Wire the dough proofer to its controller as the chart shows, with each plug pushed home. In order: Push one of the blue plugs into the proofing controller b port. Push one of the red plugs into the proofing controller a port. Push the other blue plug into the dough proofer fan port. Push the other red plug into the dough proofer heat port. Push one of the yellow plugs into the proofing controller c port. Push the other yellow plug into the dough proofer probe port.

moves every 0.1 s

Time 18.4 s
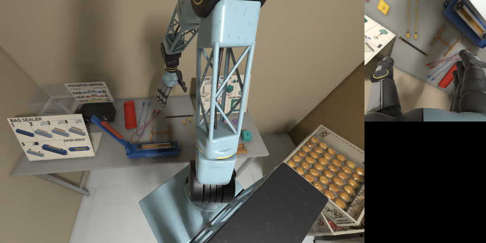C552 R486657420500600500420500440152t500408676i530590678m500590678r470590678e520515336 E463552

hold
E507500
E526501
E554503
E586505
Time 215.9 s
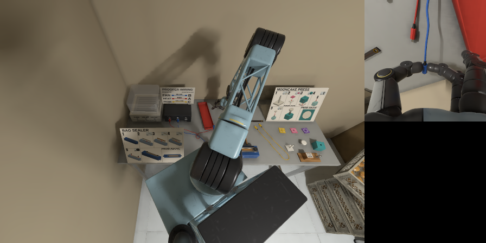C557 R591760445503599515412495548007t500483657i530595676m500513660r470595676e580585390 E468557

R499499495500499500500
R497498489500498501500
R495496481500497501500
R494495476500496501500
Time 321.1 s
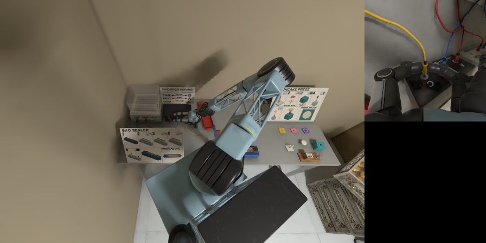C557 R507766415444582511417444500007t500484657i530624657m500514660r470624657e604613382 E468557

R500500500
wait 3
R500499501
hold
hold
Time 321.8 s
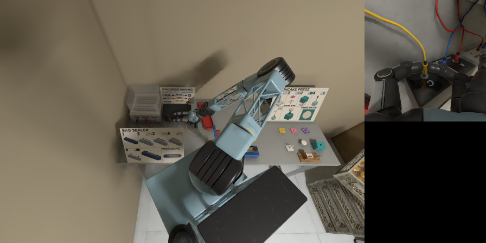C557 R507766415444582511417444500007t500484657i530624657m500514660r470624657e604613382 E468557

R500500501
hold
R500500502
hold
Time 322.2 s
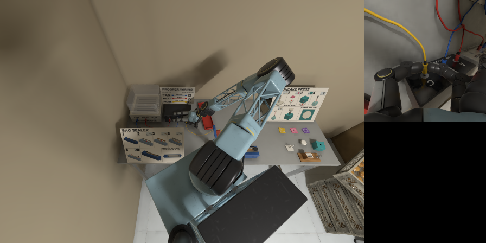C557 R507766416444582511417444500007t500484657i530624657m500514660r470624657e604613382 E468557

R500500502
R500499502
R500499502
R500500503
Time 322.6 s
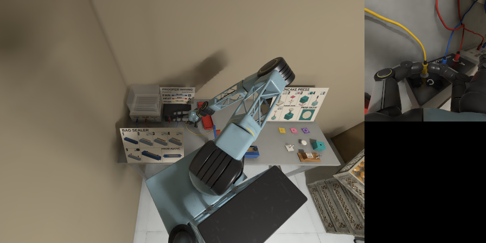C557 R507766416444582511417444500007t500484657i530624657m500514660r470624657e604613382 E468557

R500500503
R500500503
hold
R500500500
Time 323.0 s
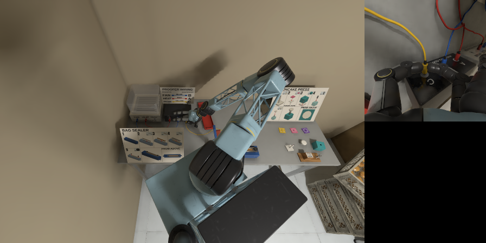C557 R507766417444582511417444500007t500484657i530624657m500514660r470624657e604613382 E468557

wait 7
R500500501
R500500502
hold
R500500503
hold
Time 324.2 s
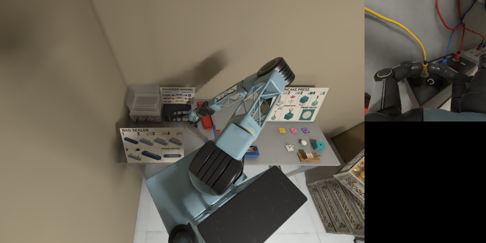C557 R507766417444582511417444500007t500484657i530624657m500514660r470624657e604613382 E468557

R500500504
hold
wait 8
R500500501
hold
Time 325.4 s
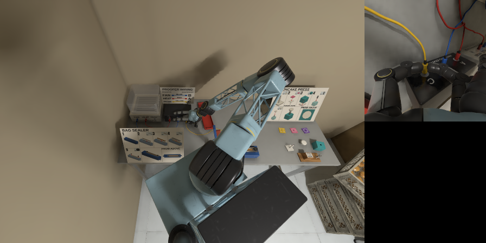C557 R507766417444582511417444500007t500484657i530624657m500514660r470624657e604613382 E468557

R500500500
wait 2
Rt500503498i500499501m500494497r500499501
Rt500501499m500498499
Rt500499500i500501500m500501500r500501500
Ri500501499r500501499
Rt500499500m500501500
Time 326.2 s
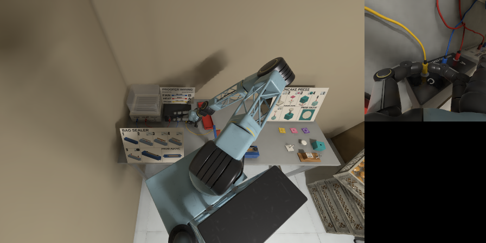C557 R507766417444582511417444500009t500483657i530625657m500515660r470624657e604613382 E468557

Rt500499500r500501498
Rt500497500m500503500r500503497
Rt500497500r500504496
hold
Rr500504497
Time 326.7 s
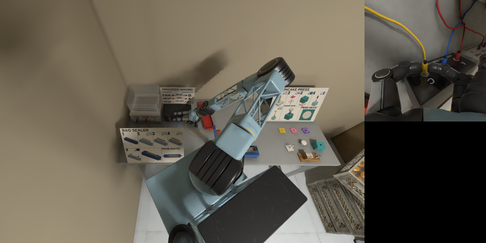C557 R507766417444582511417444500015t500480657i530625656m500518660r470621660e604613382 E468557

Rr500505496
hold
Rr500501499
Rr500501499
Rt500500501
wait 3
R499500499501499499500
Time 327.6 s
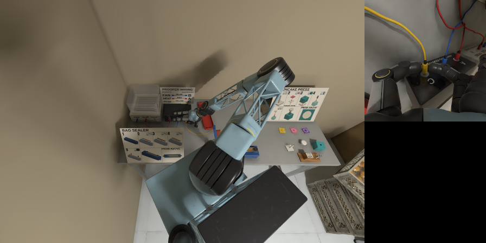C557 R507766417444582511417444500016t500479658i530625656m500518660r470624658e604613382 E468557

R499500498503499498500
R499500497504498498500
R499500496504498498500
R499500496504498498500
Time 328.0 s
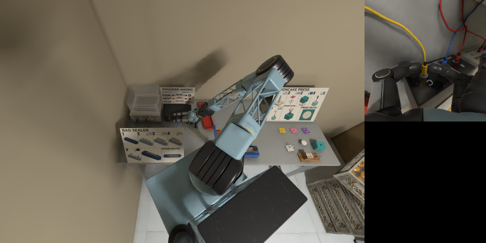C557 R507766416446583513416446494016t500479658i530625656m500518660r470624658e602611383 E468557

R499501495505498497500
R499501496505498497500
R499501495505497497500
R499500496505497497500
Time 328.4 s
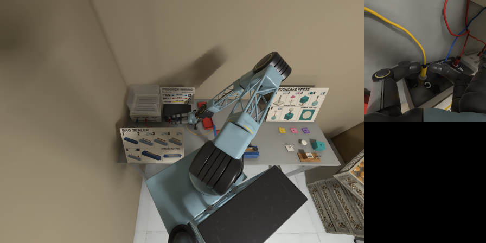C557 R506766414449584517414450488016t500479658i530625656m500518660r470624658e598609385 E468557

R500500496505498497500
R500501497504499498500
R500501498502499498500
R500501498501499499500
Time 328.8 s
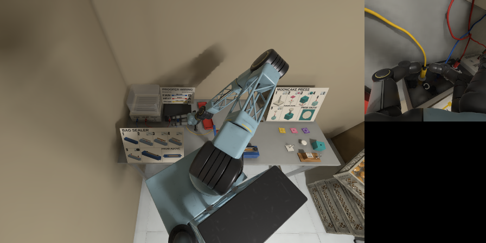C557 R506766413451585520413453484016t500479658i530625656m500518660r470624658e595607387 E468557

R499500499
hold
hold
hold
Rt500502500m500498500r500501499
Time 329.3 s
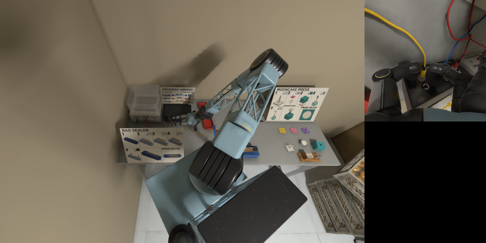C557 R506767413451585520413453484016t500479658i530625656m500518660r470624658e595606388 E468557

R499501500t500505500m500495500
Rm500495500
Rt500504500m500495500
Rt500499500m500495500
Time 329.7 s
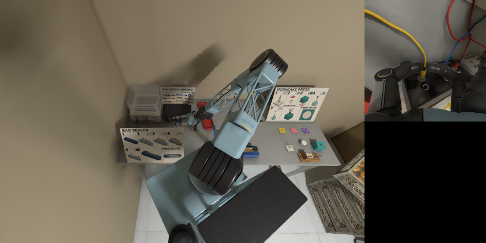C557 R506767413451585520413453484007t500483658i530625656m500513660r470623659e594607388 E468557

Rm500495500
Rm500495500
Rt500504498i500498502m500495497r500501499
Rt500508496i500495504m500491494r500496503
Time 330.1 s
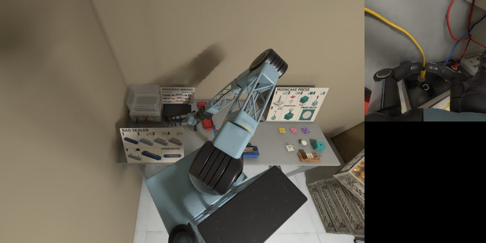C557 R506767413451585520413453484003t500482658i530624657m500509660r470623659e594607388 E468557

Rt500509496i500493506m500491494r500492507
Ri500492506r500491507
Ri500492506r500494505
Ri500492506r500495503
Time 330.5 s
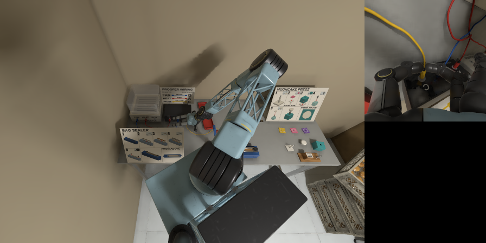C557 R506767413451585520413453484001t500484658i530615664m500509659r470613667e594607388 E468557

Ri500492505r500496503
Ri500492505
R500499500i500492505
R500498501i500493504r500501499
